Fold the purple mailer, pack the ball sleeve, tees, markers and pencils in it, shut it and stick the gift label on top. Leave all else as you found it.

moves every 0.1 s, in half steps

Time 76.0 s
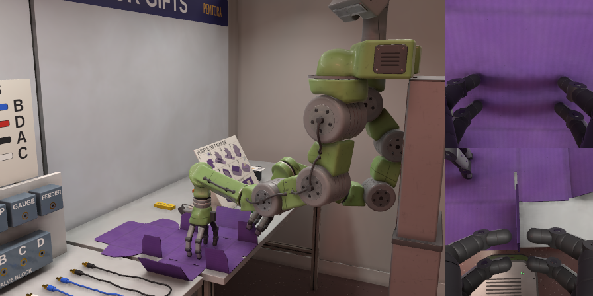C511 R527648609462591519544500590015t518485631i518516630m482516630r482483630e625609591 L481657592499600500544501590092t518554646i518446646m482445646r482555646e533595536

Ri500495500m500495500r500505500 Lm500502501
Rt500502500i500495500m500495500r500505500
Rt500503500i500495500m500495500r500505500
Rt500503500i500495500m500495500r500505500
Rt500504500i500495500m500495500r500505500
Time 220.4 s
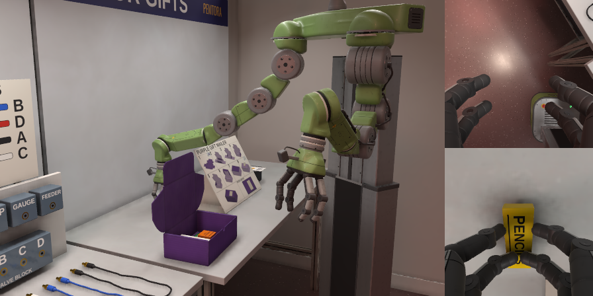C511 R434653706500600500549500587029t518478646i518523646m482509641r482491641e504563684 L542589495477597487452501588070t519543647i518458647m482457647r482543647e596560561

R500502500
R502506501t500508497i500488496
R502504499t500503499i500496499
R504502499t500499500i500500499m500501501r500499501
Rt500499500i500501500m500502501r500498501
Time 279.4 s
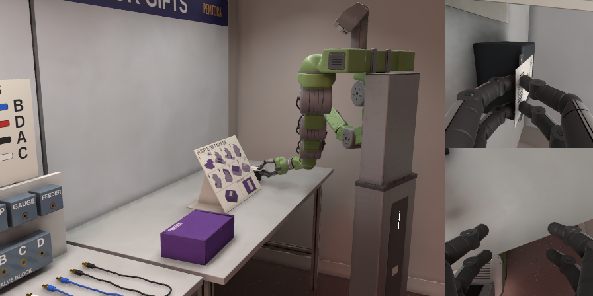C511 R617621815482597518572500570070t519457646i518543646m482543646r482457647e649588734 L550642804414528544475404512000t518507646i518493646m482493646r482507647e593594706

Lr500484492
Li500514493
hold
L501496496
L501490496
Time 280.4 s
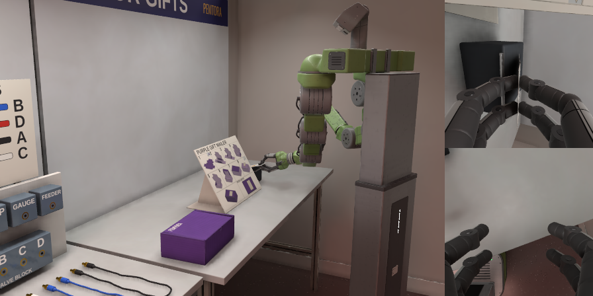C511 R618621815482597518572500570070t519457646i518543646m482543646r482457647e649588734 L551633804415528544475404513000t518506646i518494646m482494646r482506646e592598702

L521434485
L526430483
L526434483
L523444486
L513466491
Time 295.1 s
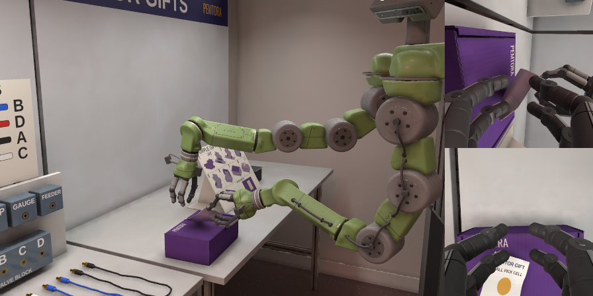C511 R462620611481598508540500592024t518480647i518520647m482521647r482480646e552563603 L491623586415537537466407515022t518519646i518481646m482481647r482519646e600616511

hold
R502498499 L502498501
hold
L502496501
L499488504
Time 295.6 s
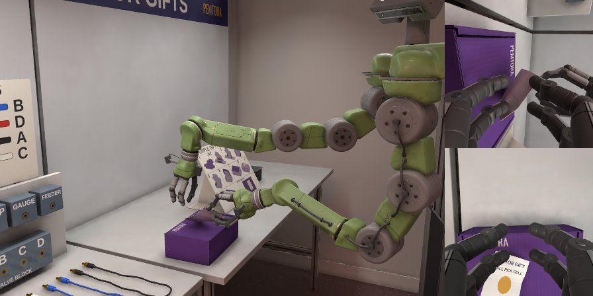C511 R462619610481598508540500591024t518480647i518520647m482520646r482480646e552562603 L491623586415537537466407515022t518519646i518481646m482481647r482519646e600616511

L498478508
L497470510
L497468510
L497470510
L498476506
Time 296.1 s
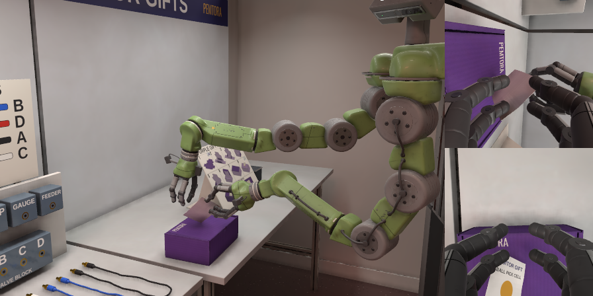C511 R462619610481598508540500591024t518480647i518520647m482520646r482480646e552562603 L490616588415537537466407515022t518519646i518481646m482481647r482519646e597615514

L501486502
Lm500500499
hold
hold
hold
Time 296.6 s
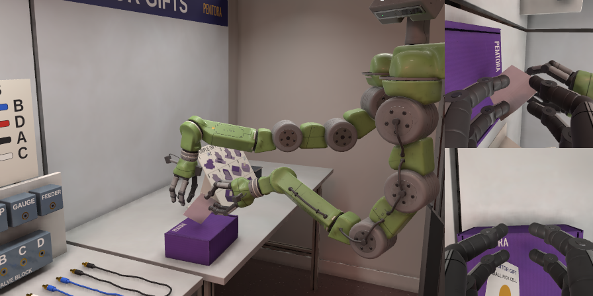C511 R462619610481598508540500591024t518480647i518520647m482520646r482480646e552562603 L490614588415537537466407515022t518519646i518481646m482481646r482519646e597614514

hold
L502500499
Lm500500501
hold
hold
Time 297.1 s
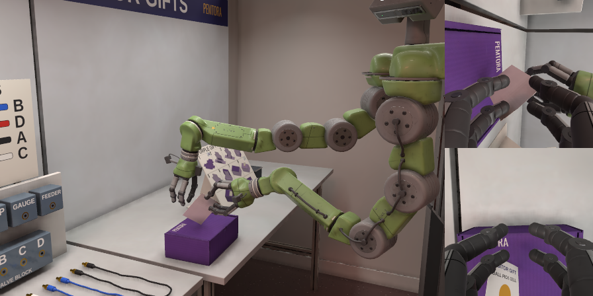C511 R462619610481598508540500591024t518480647i518520647m482520646r482480646e552562603 L490614588415537537466407515022t518519646i518481646m482481647r482519646e597614514

hold
hold
L506500502509494505500
L508502502516488509500
L507504504522484509500
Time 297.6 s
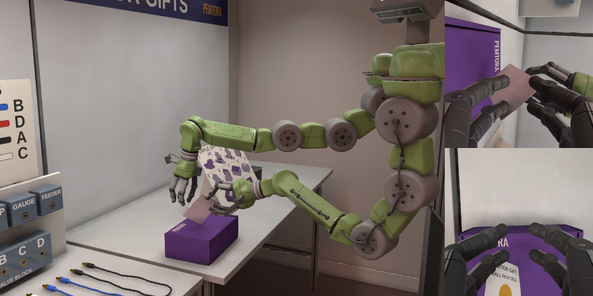C511 R462620610481598508540500591024t518480647i518520647m482520646r482480646e552562603 L490615589412533535468406508022t518519646i518481646m482481647r482519646e598615514

L508504507527480508500
L508504509529478507500
L507506511530478505500
L507508512531478501500
L507508512530478498500
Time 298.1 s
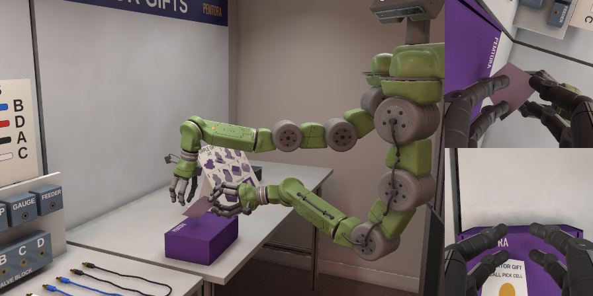C511 R462619610481598508540500591024t518480647i518520647m482520646r482480646e552562603 L491616590406521525474405481022t518519646i518481646m482481647r482519646e598617516

L507508512530480496500
L507510512530480496500
L507510512529480494500
L506510514529480492500
L506510514528480490500
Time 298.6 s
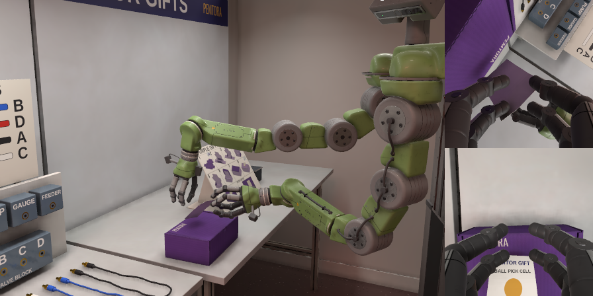C511 R462619611481598508540500591024t518480647i518520647m482520646r482480646e552562603 L493619594403519513477416451022t518519646i518481646m482481647r482519646e596616522

L506512514526480489500
L506512514524482488500
L506510514522484488500m500500499
L505508510519488491500
L504506507514490494500
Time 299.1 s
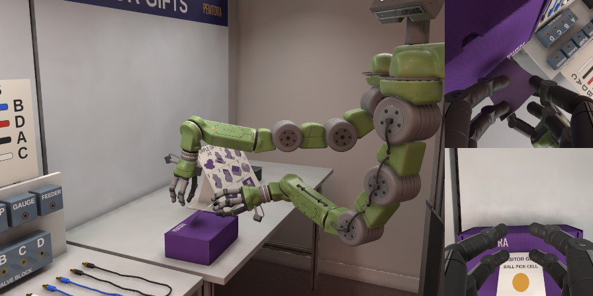C511 R462620611481598508540500591024t518480647i518520647m482520646r482480646e552562603 L494622598404527501480433428022t518519646i518481646m482481646r482519646e593613530

L503502503507494496500
L502498501
hold
Lm500500501
hold
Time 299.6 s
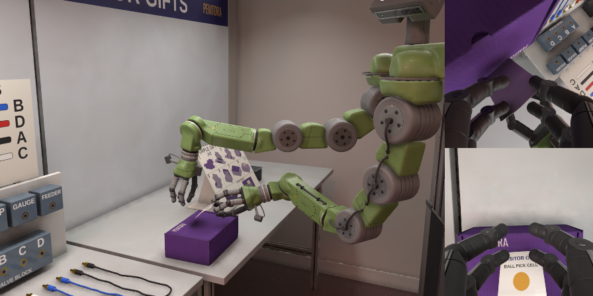C511 R462620611481598508540500591024t518480647i518520647m482520646r482480646e552562603 L494623598404528500481436426022t518519646i518481646m482481646r482519646e592613531

hold
L496500501
R504500499 L491502503
R509508497497500495500 L488504505
R516514494497500491500 L493504504
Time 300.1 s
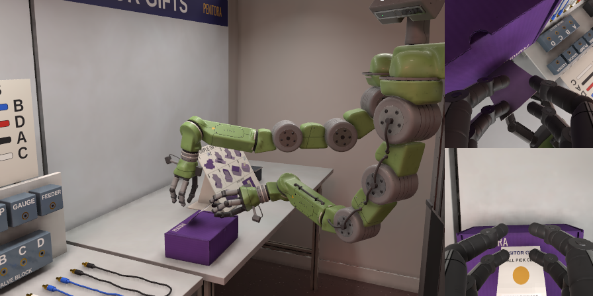C511 R463620611481598508540500591024t518480647i518520647m482520646r482480646e552562603 L492623599404528500481436426022t518519646i518481646m482481647r482519646e591612533

R519518493495500488500 L498504501499502498500
R519522493495500488500 L501506498497500495500
R519522493495500490500 L502506499497500491500
R519522491497500491500 L504506499495500488500
R519522493496500493500 L505504497495500488500
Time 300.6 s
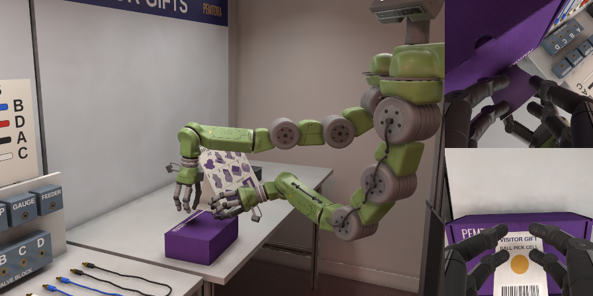C511 R467627609492600504540500591024t518480647i518520647m482520646r482480646e550560603 L492626599406534499477435428022t518519646i518481646m482481647r482519646e590611534

R517522492497500495500 L506506495495500488500
R514524494497500495500 L506506495495500488500
R510522495 L505504497497500491500
R507518498
R505518497 L502500499
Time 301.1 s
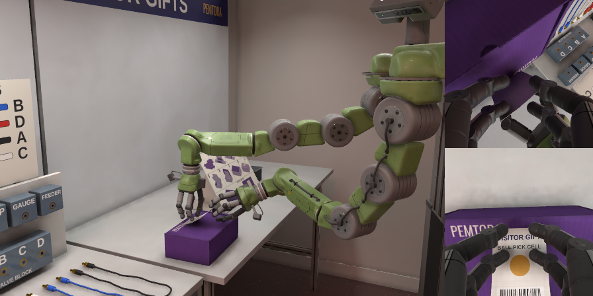C511 R470633608496600502540500591024t518480647i518520647m482520646r482480646e550562603 L493627599409542498471435430022t518519646i518481646m482481647r482519646e589611534

R502518499
R504520499 Lm500500499
R504520499
R504522499m500500501
R506522500r500500501
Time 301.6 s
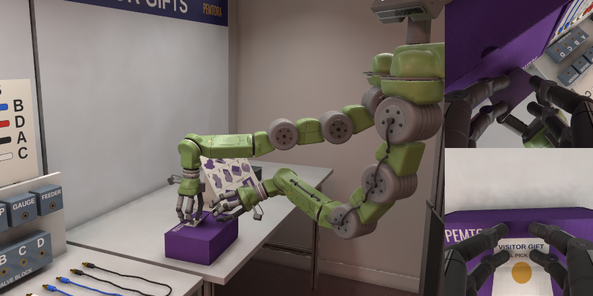C511 R470636608496600502540500591024t518480647i518520647m482521646r482480646e548561603 L493628599409542498471435430022t518519646i518481646m482478647r482519646e589610534

Lm500503499
hold
Rm500499502 Lm500504499
hold
Ri500501500r500499502
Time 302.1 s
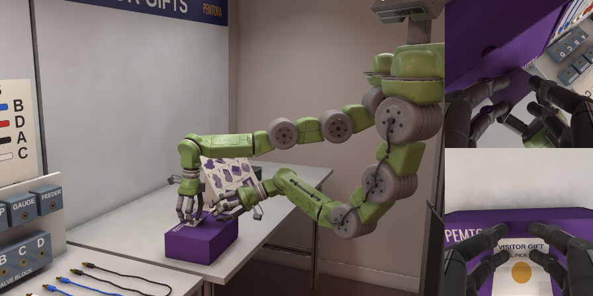C511 R470636608496600502540500591024t518480647i518520647m482520646r482480646e548561604 L493627599409542498471435430022t518519646i518481646m482480647r482519646e589610535

L502498499m500503499
Rr500500502 L507498498m500503499
L509498497
L511498497m500504499
L511496497m500505498
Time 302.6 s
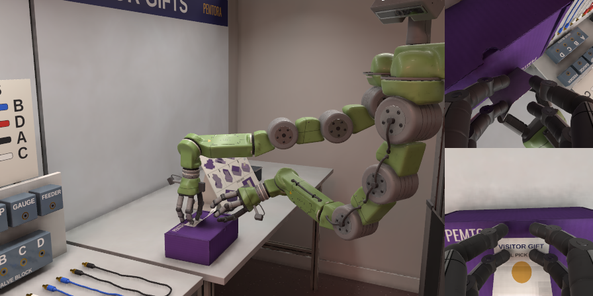C511 R469636608496600501540500591024t518480647i518521647m482520646r482481647e548561604 L494628598409542498471435430022t518519646i518481646m482478648r482519646e590611534

Rr500499501 L511496497m500506498
Ri500499500 L513496498m500507497
L513494498m500508497
Rr500498501 L511494499m500509496
Lm500510495
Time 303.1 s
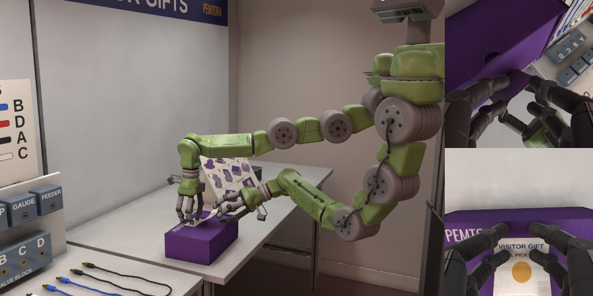C511 R469636608496600501540500591024t518480647i518520647m482520646r482481647e548561604 L496628597409542497471435430022t518519646i518481646m482477648r482519646e591611533

Lm500511495
Rm500499502 L506494502m500511495
Lm500511495
Lm500512495
L508494500
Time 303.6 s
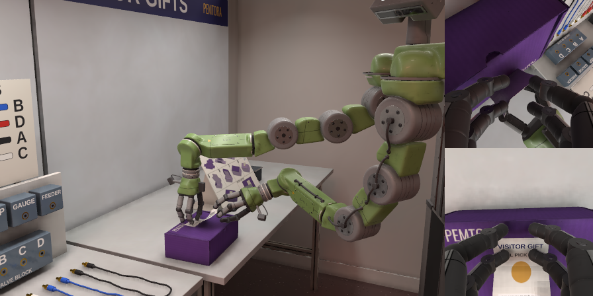C511 R470636608496600502540500591024t518480647i518520647m482519647r482480647e548561604 L496627598409542498472435430022t518519646i518481646m482483645r482519646e591611533

L511498497m500502500
R505524497 L508502494m500494503
Rm500501501 L508500494m500493503
L507500496m500495502
Rm500501501 L507500496
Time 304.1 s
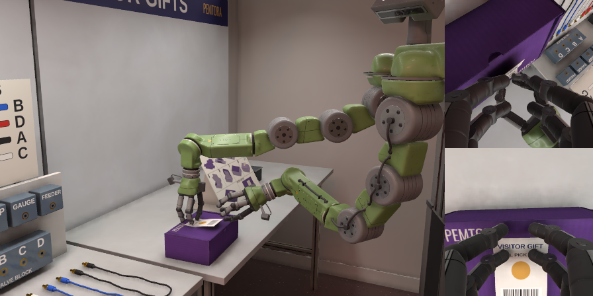C511 R470636608496600502540500591024t518480647i518520647m482519647r482480647e548560604 L499627597409542498471435430022t518519646i518481646m482482646r482519646e593612531

L509500497
L510500495
Rm500501502 L509500497
L507500496
hold
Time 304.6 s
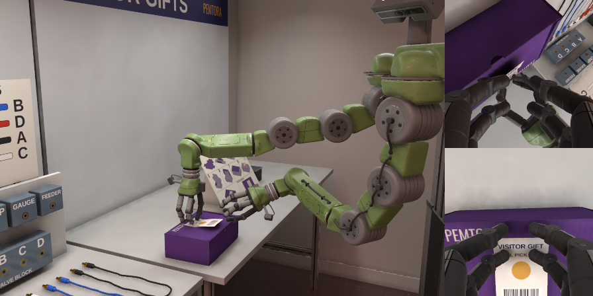C511 R470636608496600502540500591024t518480647i518520647m482520646r482480646e548560604 L502627596409542498471435430022t518519646i518481646m482482647r482519646e594613530

L501500498
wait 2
Rm500502502
hold
L498502499
L496502499
Rr500499502
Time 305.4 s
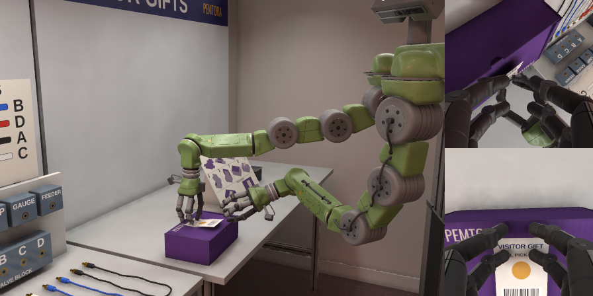C511 R470636608496600502540500591024t518480647i518520647m482520646r482480646e548560603 L502627596409542498471435430022t518519646i518481646m482482647r482519646e594613530

hold
hold
L504490472t500506500i500494500m500493500r500507500
L504480445t500512500i500488500m500488500r500512500
Rr500498501 L489478426t500516500i500483500m500483500r500517500
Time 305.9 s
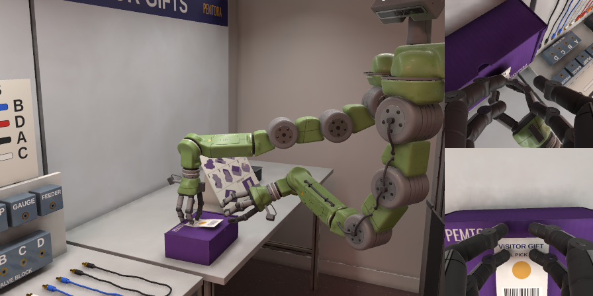C511 R470636608496600501540500591024t518480647i518520647m482520647r482481647e548560603 L502624588409542498471435430037t518527646i518474646m482474647r482526646e596614525

L470480418t500518500i500481500m500481500r500519500
L457482414t500513500i500486500
R506520500 L452482415m500491500
R506502500 L452482417r500504500
R507484498m500502501r500498501 L454484422
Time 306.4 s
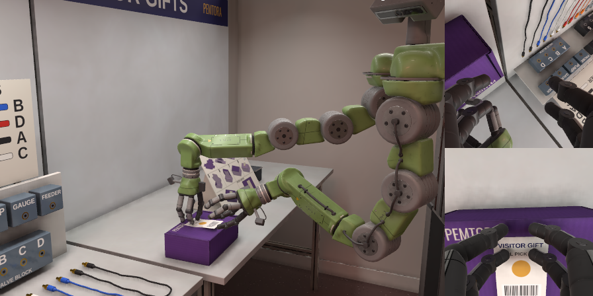C511 R470635608496600502540500592024t518480647i518520647m482520648r482479647e548561604 L491620565410543498471435430069t518543646i518458646m482457647r482542646e598616514

R515480492504500507500 L466486438
R531480486508500517500m500500499r500500499 L481488459
R546486485509500519500m500499499r500501499e576590483 L490490470
R544486484509500517500e567578484 L491492474
R536500486507500512500e548564487 L490494478e496500501
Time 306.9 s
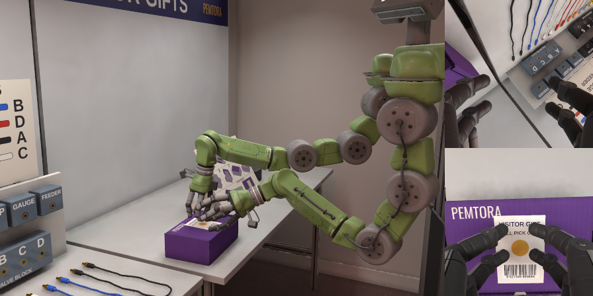C511 R477631605483598507540500591023t518480647i518520647m482521647r482480647e564579600 L486617556409542498471435430069t518543646i518458646m482457647r482543646e599617511

R519526491e525544493 Le499498498
R507536496
R502522499500500500500 L500502500
R504498499
R504482499
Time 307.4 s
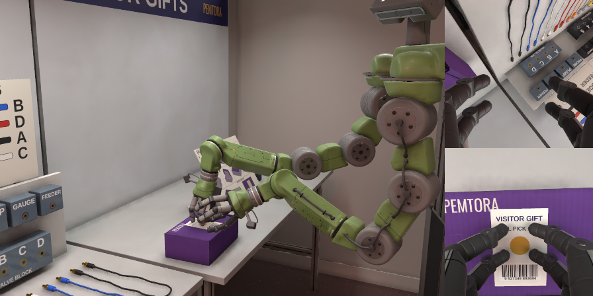C511 R479635604481598508540500591023t518480647i518520647m482520647r482480646e568585600 L485617554409542498471435430069t518543646i518458646m482457647r482543646e599616511

R517472492
R546476480
R555498475
R539524482
R517532492
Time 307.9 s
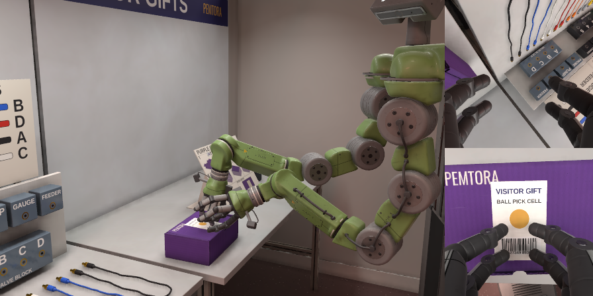C511 R487633600480598508540500591023t518480647i518520647m482521647r482480647e575590598 L485617554409542498471435430069t518543646i518458646m482457647r482543646e599616511

R504520499
R500506500
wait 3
Rm500499500
L504498501
hold
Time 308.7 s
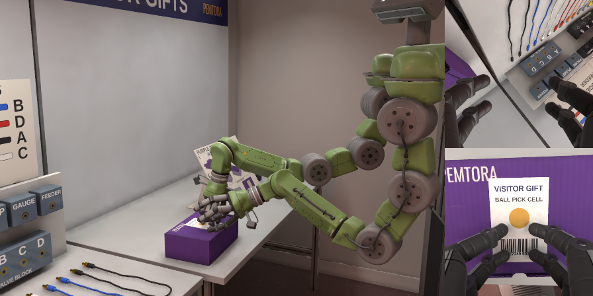C511 R488636600481598508540500591023t518480647i518520647m482520646r482480646e575590598 L485617554409542498471435430069t518543646i518458646m482457647r482543646e599616511

L502498501
hold
hold
R502482501t500495500i500505500m500505500r500494500
R506460508t500489500i500511500m500512500r500487500
R519448535t500484500i500516500m500517500r500483500
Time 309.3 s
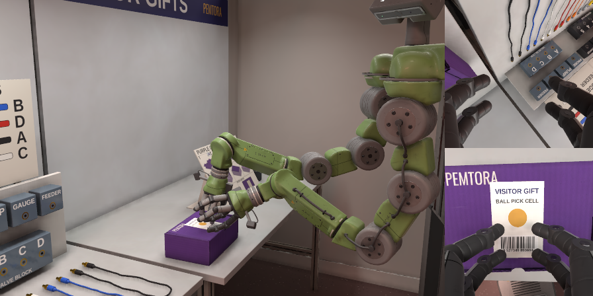C511 R488630601481598508540500592037t518473647i518526647m482527647r482473647e575589598 L485617554409542498471435430069t518543646i518458646m482457647r482543646e599616511

R538450563t500483500i500518500m500518500r500482500
R552452591t500487500i500515500m500513500r500487500
R562458606i500509500m500508500
R565462613
R563462612
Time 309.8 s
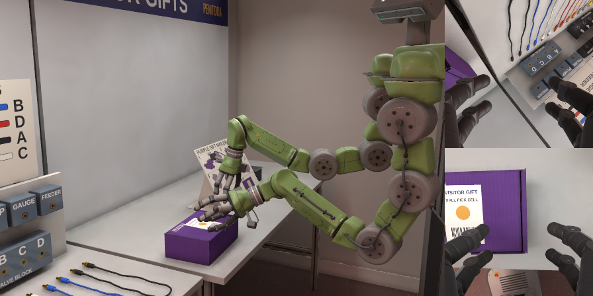C511 R502619627480598508540501592069t518458647i518542647m482542647r482457647e584588607 L485617555409542498471435430069t518543646i518458646m482457647r482543646e599616511

R556466600
R548472585t500499500i500502500m500502500r500499500
R529482550
Rt500499500m500501500
R502498501
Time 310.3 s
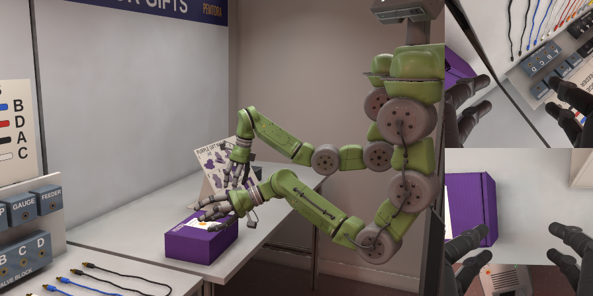C511 R510614642480598508540501592071t518457647i518544647m482544647r482457647e588585614 L485617555409542498471435430069t518543646i518458646m482457647r482543646e599616511

hold
hold
hold
hold
hold
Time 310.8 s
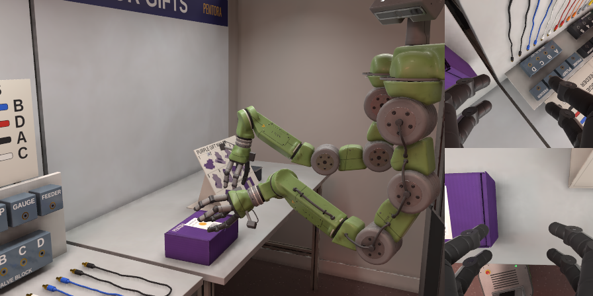C511 R510614642481598508540500591072t518456647i518544647m482544647r482457647e588585614 L485617555409542498471435430069t518543646i518458646m482457647r482543646e599616511

hold
hold
hold
hold
hold
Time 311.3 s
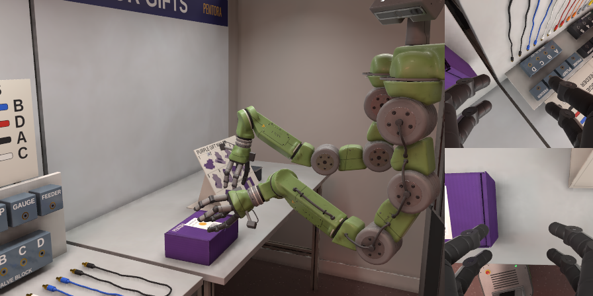C511 R510614642481598508540500591072t518456647i518544647m482544647r482457647e588585614 L485617555409542498471435430069t518543646i518458646m482457647r482543646e599616511

done
